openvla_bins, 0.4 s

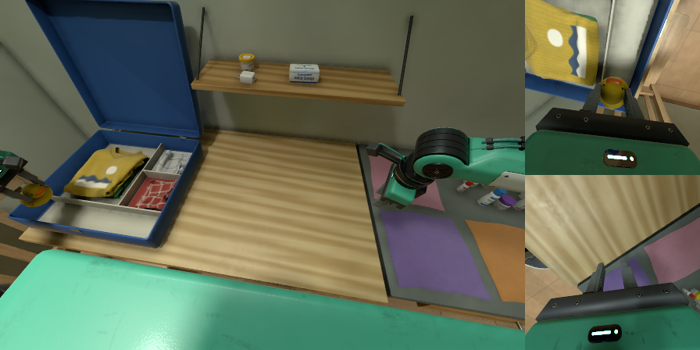R 322 61 531, 3 48 88, 51 -76 40, 30. L -676 44 567, -5 51 86, -14 85 -51, 42. Base. Head 9 52. Camera 644, 0 -62 -78

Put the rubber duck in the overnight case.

128 128 128 128 128 128 69 124 130 129 129 128 129 91 128 128 128 128 128
